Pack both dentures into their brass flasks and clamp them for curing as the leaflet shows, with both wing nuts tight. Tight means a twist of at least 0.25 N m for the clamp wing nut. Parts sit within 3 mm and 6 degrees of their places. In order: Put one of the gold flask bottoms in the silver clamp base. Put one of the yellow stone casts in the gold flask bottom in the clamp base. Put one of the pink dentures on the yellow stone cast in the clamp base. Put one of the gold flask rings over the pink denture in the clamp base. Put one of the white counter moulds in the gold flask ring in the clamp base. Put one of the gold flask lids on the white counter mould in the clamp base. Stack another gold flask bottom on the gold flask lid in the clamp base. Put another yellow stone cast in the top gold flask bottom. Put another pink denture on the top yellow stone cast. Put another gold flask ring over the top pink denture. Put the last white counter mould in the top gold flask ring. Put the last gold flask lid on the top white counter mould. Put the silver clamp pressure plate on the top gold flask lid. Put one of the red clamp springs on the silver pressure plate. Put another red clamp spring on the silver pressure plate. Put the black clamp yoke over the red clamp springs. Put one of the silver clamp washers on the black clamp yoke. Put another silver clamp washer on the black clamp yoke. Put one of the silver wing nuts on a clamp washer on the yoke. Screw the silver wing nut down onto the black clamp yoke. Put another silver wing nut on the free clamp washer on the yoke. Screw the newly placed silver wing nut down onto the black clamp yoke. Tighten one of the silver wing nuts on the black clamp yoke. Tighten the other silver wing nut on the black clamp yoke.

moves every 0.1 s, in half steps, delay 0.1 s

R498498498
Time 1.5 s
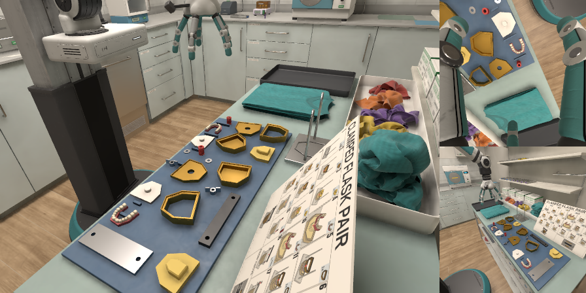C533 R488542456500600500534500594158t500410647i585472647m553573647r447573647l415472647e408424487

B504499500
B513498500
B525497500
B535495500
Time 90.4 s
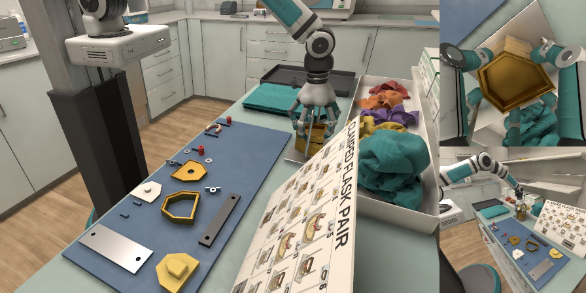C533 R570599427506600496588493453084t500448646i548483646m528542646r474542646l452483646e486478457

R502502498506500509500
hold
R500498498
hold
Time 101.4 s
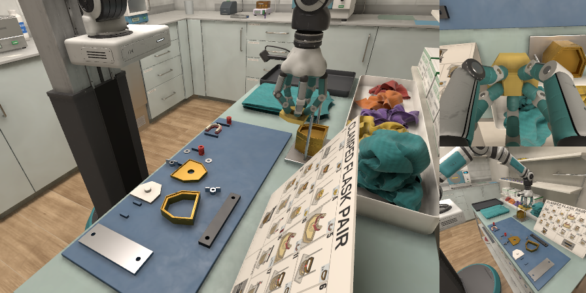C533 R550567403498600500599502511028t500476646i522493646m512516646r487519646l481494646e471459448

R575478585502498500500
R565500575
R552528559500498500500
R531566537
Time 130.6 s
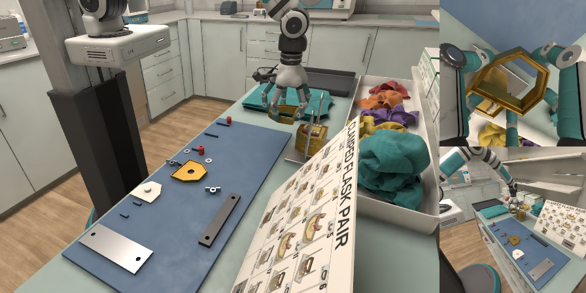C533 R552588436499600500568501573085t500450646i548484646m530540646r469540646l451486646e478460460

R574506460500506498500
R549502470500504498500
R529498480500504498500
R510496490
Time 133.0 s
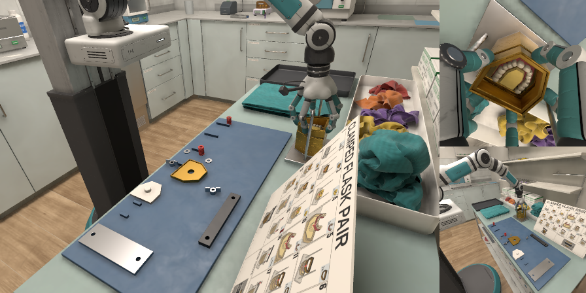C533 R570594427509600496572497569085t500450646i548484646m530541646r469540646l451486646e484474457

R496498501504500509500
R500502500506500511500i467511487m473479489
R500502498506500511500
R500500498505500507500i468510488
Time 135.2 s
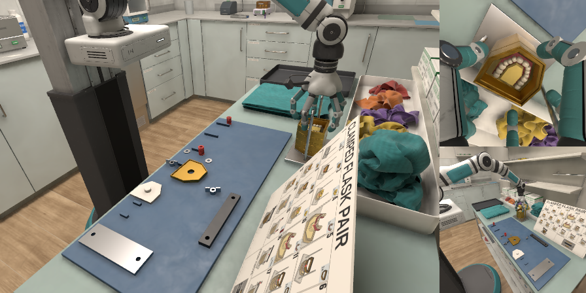C533 R570589426500600500572499569104t500440647i557482646m535548647r464549647l442482646e485478456

R498458500
R498474498
R498486498
hold
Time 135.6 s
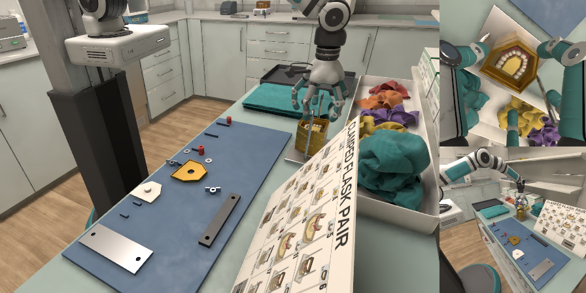C533 R570582427500600500572499569103t500440646i557482646m535548647r465548647l443481646e484473457

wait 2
Rt500499501i503499501m501501501r499501501l498499501
Rt500491503i515495501m505507502r495507502l488496501
Rt500481503i534489497m511516502r489516502l464488495
Rt500477501i542486490m515521500r485521500l457486490
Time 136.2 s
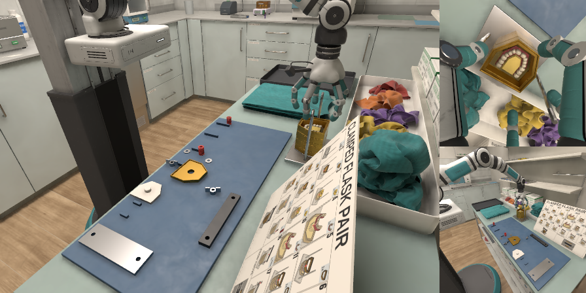C533 R570581427500600500572500569108t500438647i560481647m536550648r463550648l440480647e484473457

Rt500481498i537488486m513517498r488517498l463488487
Rt500487497m508511497r492510497l477493487
Rt500492497i512496492l486496489
Rt500496499i509497493r498502499
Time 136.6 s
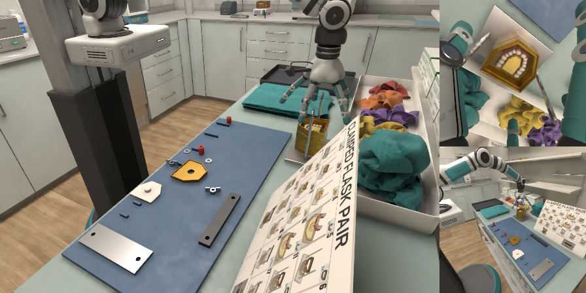C533 R570581427500600500572500569158t500413648i604466636m552571647r449571647l396466636e484473457

Rt500499500l495498496
R491496504500504500500t500509500m498497500r503497500
R479494508500512500500t500512500m496494500r505494500
R458490516500526500500t500512500m494491500r507491500
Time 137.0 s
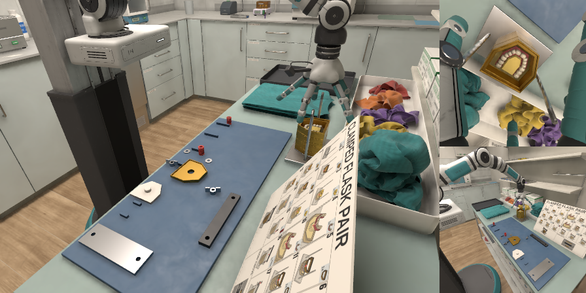C533 R570581427500600500573500568158t500411647i612464630m552572646r447572646l387463629e483472457

R431486523500544500500t500509500m494491500r506491500
R408488517500560500500t500507500m493491500r506491500
R394496502500570500500t500505500m493491500r506491500
R390508480500572502500t500504500m493491500r507491500
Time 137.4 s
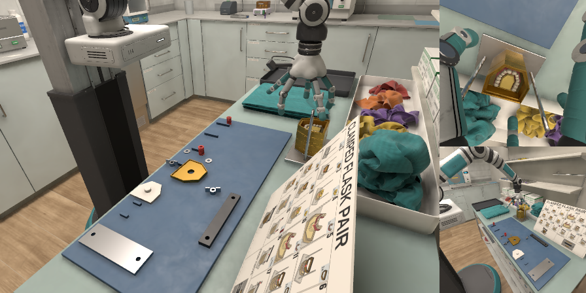C533 R557580431501600500590500543135t500426647i612464630m545562647r455561647l387463629e477459459

R395518463500570502500t500505500m493491500r507491500
R397524452502568502500t500506500m493491500r507491500
R397526448502566500500t500507500m493490500r507490500
R396524446500566500500t500508500m493490500r507490500
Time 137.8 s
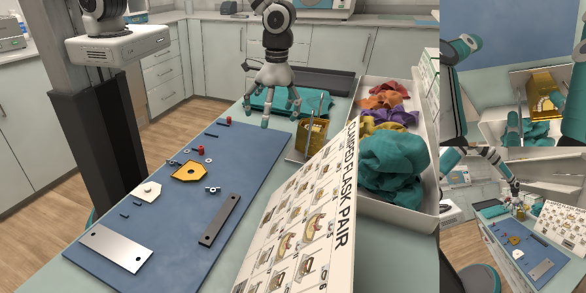C533 R534583424500600500600500491113t500432647i612464630m537551647r463551647l387463629e467450455

R397524448498568502500t500508500m493490500r507490500
R399524450500568502500t500509500m493490500r507490500
R399524450500566500500t500508500m493490496r507490496
R399524448500566500500t500509500m493490492r507490492
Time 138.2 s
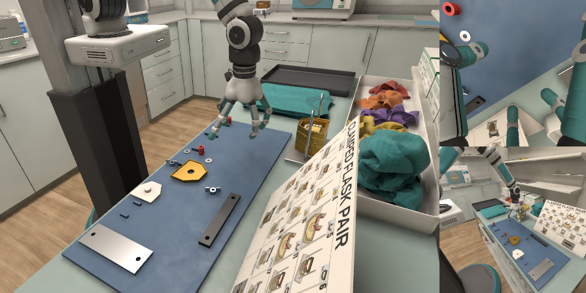C533 R512589413500600501583500444088t500441647i612464630m529540647r471539647l387463629e459446448

R399526448498566502500t500510500m493491489r507491489
R399526448498568502500t500511498m494492489r506492489
R399524450500568500500t500511494m494492493r506492493
R397524450500566500500t500511491m494491497r506492497
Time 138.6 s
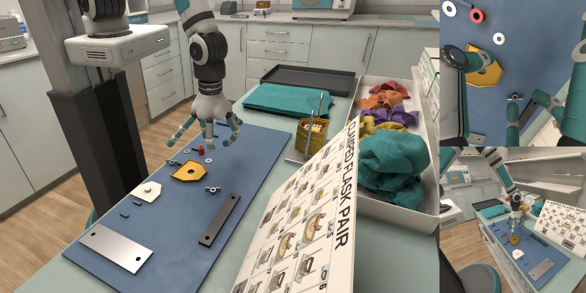C533 R491595402500600500545500411060t500453647i612464630m520528636r480527636l387463629e452445440

R397526450498566502500t500511488m495492499r504495499
R399526450498566502500t500511491m497495500r503496500
R399524452500566500500t500511495m498497500r502497500
R408522454500562500500t500508498m499499500
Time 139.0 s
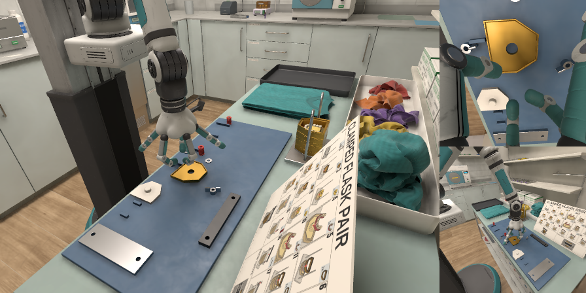C533 R469600391500600500496500400038t500467634i612464630m514519633r485520633l387463629e443447430

R421518460498552500500t500506500
R441512470498540502500t500498501m499499499r501499499
R460508483498526502500t500503500m500500499
R478504492498514500500
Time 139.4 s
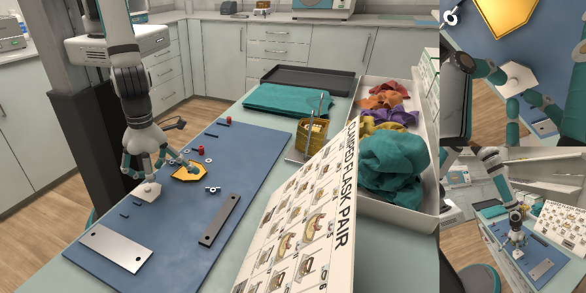C533 R452605382500600500457501410030t500475633i612464630m513518633r487518633l387463629e434450422

hold
hold
Rm500500501
hold
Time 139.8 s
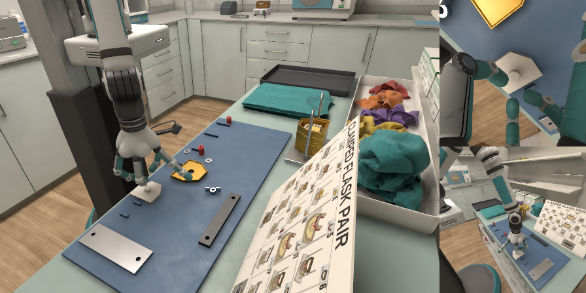C533 R449605381500600500452500412028t500478633i612464630m513518632r487518632l387463629e433451421

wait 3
R500498502
hold
hold
R498500502
R498502502
